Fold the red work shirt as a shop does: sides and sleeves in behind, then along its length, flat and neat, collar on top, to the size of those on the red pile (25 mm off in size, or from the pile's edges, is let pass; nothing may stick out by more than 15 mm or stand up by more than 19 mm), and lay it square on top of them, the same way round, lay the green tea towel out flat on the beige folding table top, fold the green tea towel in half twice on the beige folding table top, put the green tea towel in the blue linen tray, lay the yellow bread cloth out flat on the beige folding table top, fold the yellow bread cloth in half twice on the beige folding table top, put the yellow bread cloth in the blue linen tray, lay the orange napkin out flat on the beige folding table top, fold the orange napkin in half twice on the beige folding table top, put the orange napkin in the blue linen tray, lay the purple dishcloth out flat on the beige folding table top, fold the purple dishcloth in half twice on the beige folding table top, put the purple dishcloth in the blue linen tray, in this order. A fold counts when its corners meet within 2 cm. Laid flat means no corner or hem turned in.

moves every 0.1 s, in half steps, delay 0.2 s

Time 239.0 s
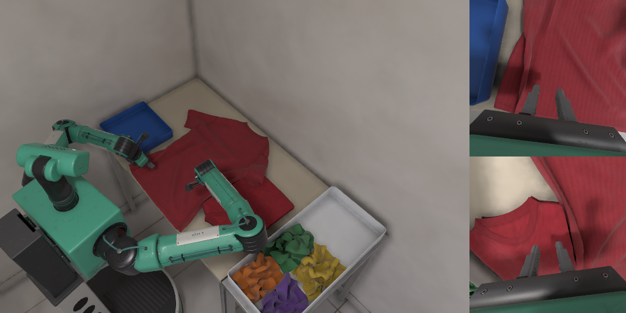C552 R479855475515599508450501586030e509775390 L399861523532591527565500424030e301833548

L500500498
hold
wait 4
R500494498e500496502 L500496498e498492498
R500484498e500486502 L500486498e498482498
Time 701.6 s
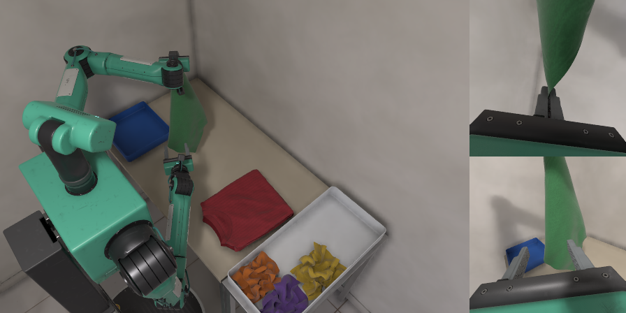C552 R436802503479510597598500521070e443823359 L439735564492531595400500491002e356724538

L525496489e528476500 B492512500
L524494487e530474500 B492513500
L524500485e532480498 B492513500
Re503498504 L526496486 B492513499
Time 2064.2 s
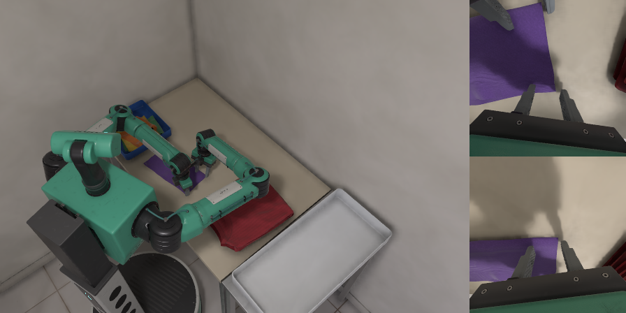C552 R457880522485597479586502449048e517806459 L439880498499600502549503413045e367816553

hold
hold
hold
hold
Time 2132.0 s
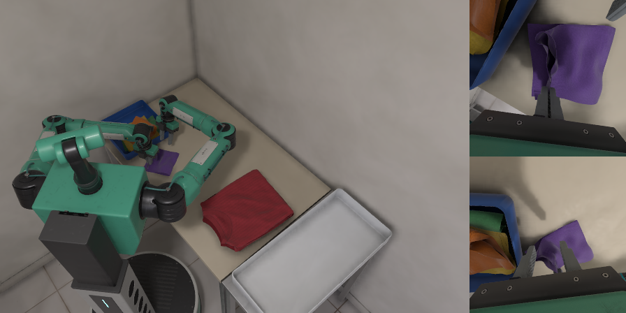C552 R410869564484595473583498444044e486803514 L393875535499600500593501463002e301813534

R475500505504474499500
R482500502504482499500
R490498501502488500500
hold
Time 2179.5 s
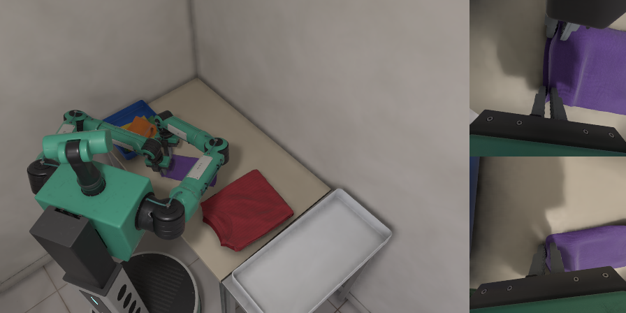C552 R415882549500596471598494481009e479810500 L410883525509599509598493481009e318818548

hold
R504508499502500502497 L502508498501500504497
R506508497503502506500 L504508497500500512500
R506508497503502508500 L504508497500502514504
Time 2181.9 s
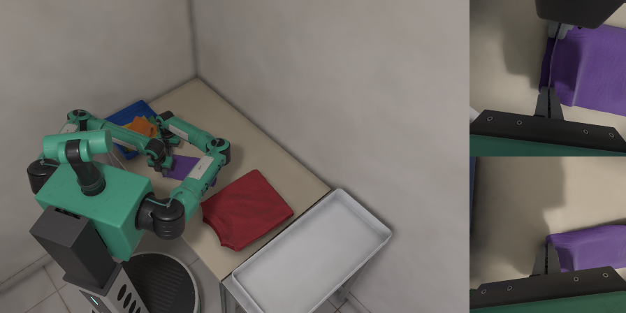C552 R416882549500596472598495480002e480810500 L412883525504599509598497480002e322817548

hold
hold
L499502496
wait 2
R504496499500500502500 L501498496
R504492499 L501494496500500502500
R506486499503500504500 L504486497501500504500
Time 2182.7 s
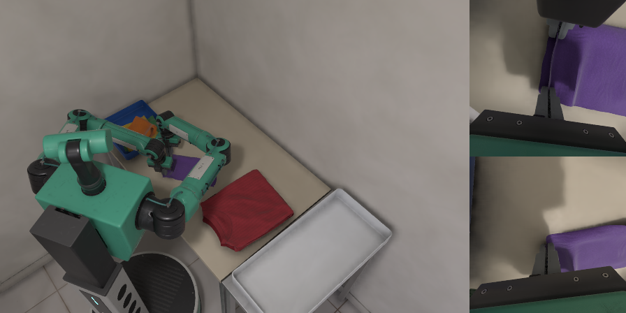C552 R416882549500596472598495480002e481810500 L412882524505599509598497480002e322817548

R506478497503500506500 L506478497
R510472497501500506500 L508474497502500502500
R511470494501500506500 L510470497502500502500
R513470494 L512470496500500502500
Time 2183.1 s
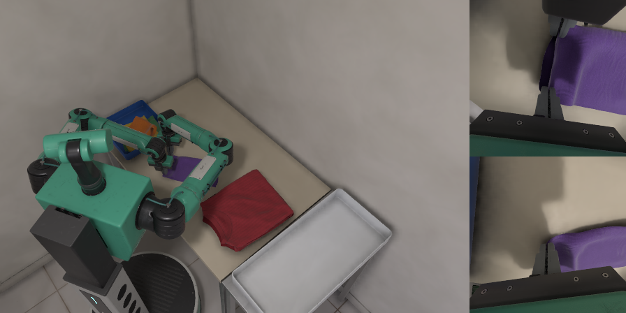C552 R417879549496596473598498480002e483809499 L413879524503600509598499480002e324816549

R513470494 L514472496
R512474496 L514474496
R510478497 L512476496
R506484497 L507484495
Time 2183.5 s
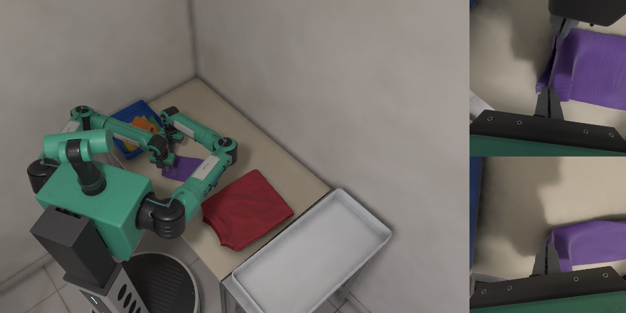C552 R420873548494596473598500480002e487806497 L415874524502600510598500480002e327813549

R504488497 L504490497
L502494498
hold
hold
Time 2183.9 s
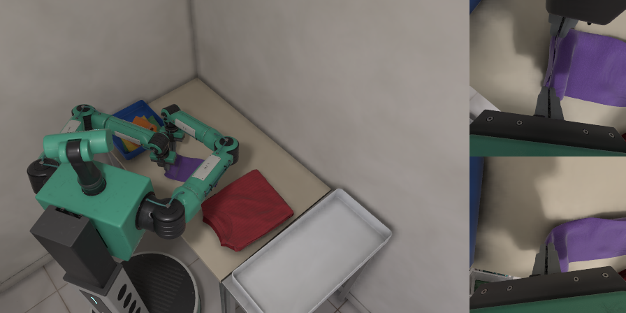C552 R421870548495596473598500480002e489805497 L417871523502600510598500480002e329811550

hold
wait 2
R504496497 L502496498
R508492497 L506492497
R511486494 L512486496
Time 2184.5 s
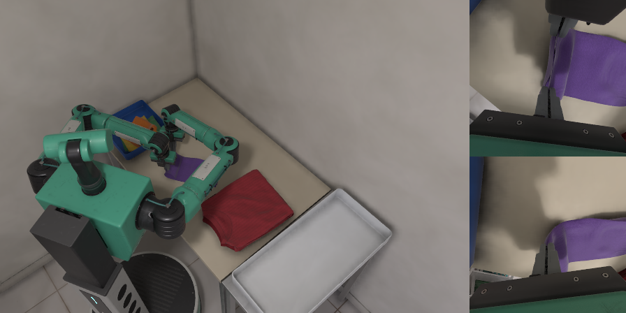C552 R421870548495596473598500480002e489805497 L417871523502600510598500480002e329811550

R515482494 L515480494
R519478493 L517478494
R521476493 L519476493
R522474495 L520476495
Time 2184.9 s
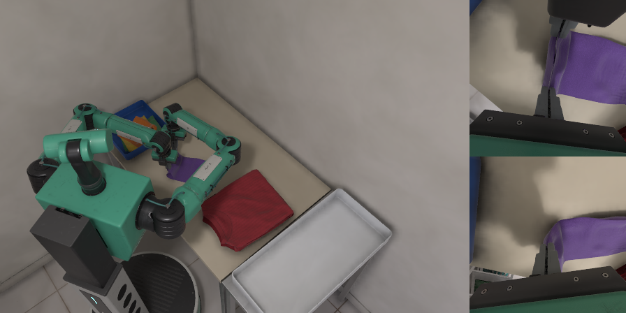C552 R424867548494596473598500480002e491803496 L419868523502600510598500480002e331810550

R520476495 L518478496
R513482494 L511484494
R507490495 L506490497
L502494498
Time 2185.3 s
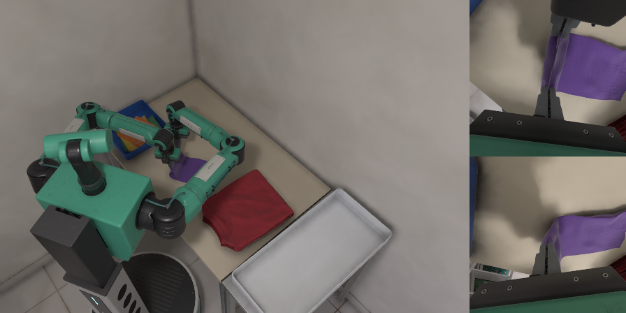C552 R428863547494596473598500480002e495801494 L423863522502600510598500480002e335808550

hold
R500498498 L500498498
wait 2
R498500498 L498500498
R494504499 L494500501502500500500
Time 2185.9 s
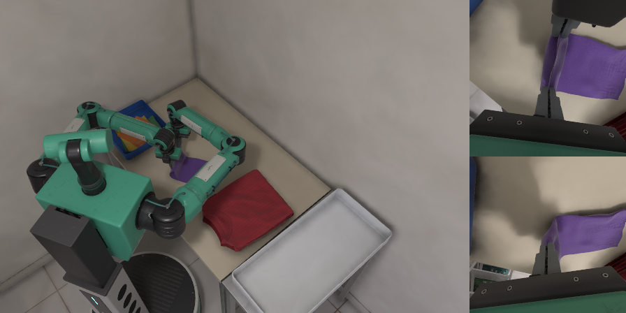C552 R429862547495596473598500480002e495800493 L424862522502600510598500480002e337807550

R490510499 L490502503
R486514500 L488504504504500499500
R482518502 L484508504504500499500
R478522503 L482508504504500499500
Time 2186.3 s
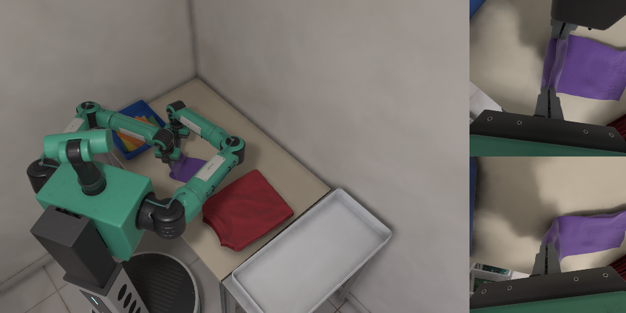C552 R428863547494596473598500480002e495801494 L423863523502599511598500480002e336807550

R478522503 L483508506506500499500
R478522503 L483508508506500499500
R478524503 L483506508506500499500
R478524501 L483506508506500499500
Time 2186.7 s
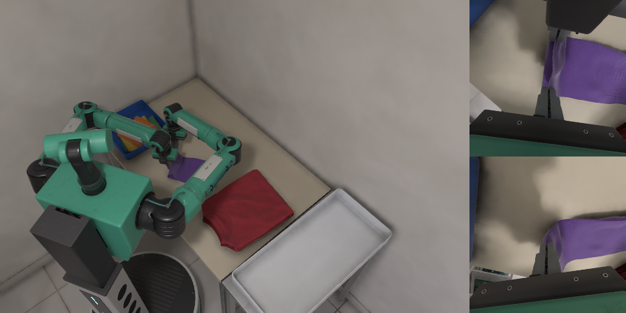C552 R424868548495596473598500480002e491803496 L419865524503599514598500480002e332808550

R480524503 L483504510506500499500
R480524503 L484504512506500499500
R480524501 L484504512506500499500
R482526500 L484504512506500499500
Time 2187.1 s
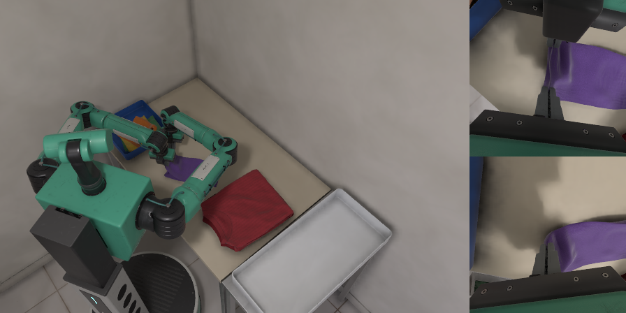C552 R419873549495596473598500480002e487806497 L416866527503598518598500480002e329808550

R482522502 L484502512506500499500
R484518502 L487500510
R490512499 L491500507504500499500
R494508499 L495500505
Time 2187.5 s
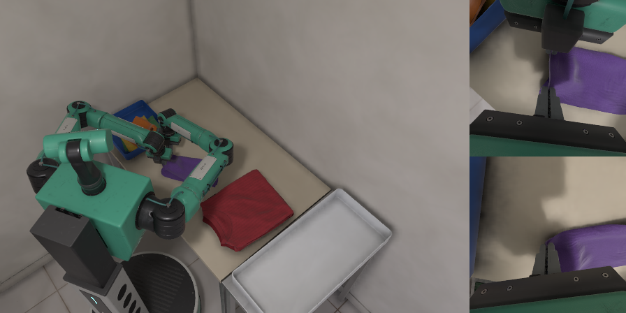C552 R415879550495596473598500480002e482810499 L412868530504597522598501480002e324807551

R496504499
hold
hold
hold
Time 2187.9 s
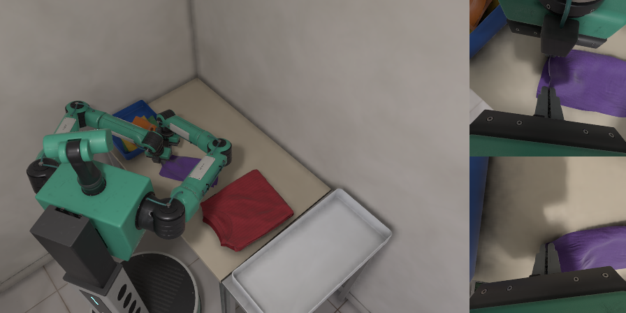C552 R414880550495596473598500480002e481810499 L412868531504597523598501480002e323807551

L499498496
L497502494498500500500
L495506491496500501500
L494510489494500501500
L494514487492500501500
L492518485492500501500
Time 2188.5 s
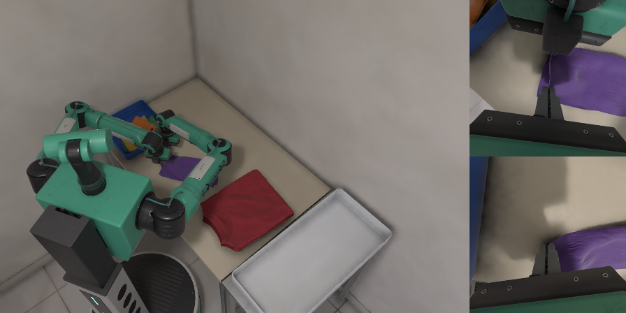C552 R414880550495596473598500480002e481810499 L411869530504598521598500480002e323808550

L492518485490500501500
L492518485490500503514
L492516489490500503505
L493514491492500501527
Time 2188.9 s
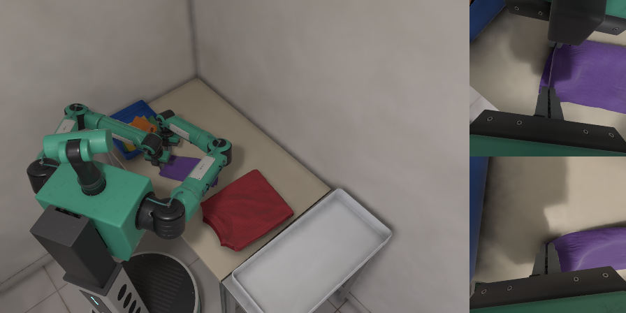C552 R414880550495596473598500480002e481810499 L409873527503599515598500480002e321810550

L495508493
L495504495498500500540
L495500497500500500519
L498498498500500500507
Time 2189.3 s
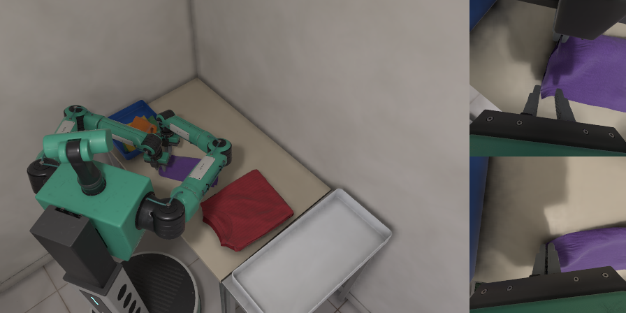C552 R414880550495596473598500480002e481810499 L408876526502599510598500480038e320812549

L500498498
L500498498
hold
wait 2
L500502498
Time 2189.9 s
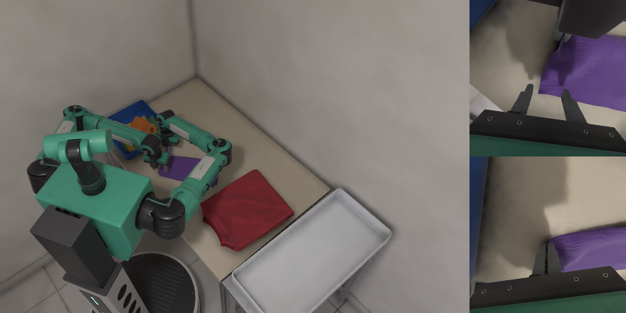C552 R414880550495596473598500480002e481810499 L407876526502599510598500480052e319812549

L500506500
L498514500
L496518501
L496520501
L498520500
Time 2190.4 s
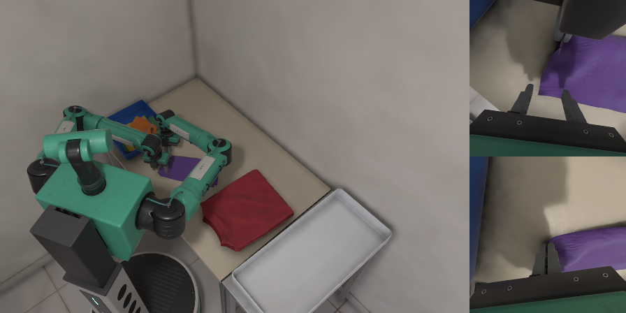C552 R414880550495596473598500480002e481810499 L407877526502599510598500480052e319813549

L498516500
L500508500
L500502500
hold
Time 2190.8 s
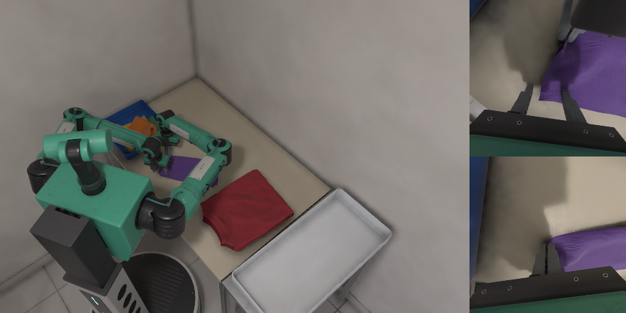C552 R414880550495596473598500480002e481810499 L407882526502599510598500480052e318815549

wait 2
L500500498
L500502498
L500504498
L500506498
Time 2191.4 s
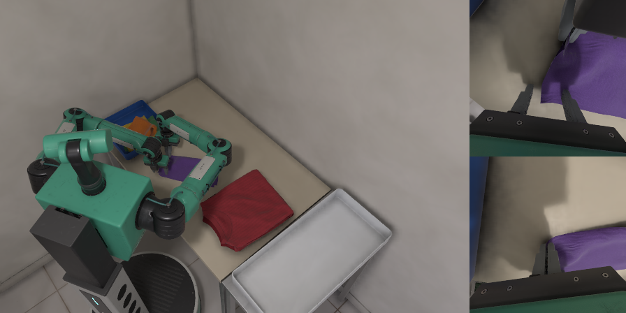C552 R414880550495596473598500480002e481810499 L407882527502599510598500480052e318816548

hold
hold
hold
hold
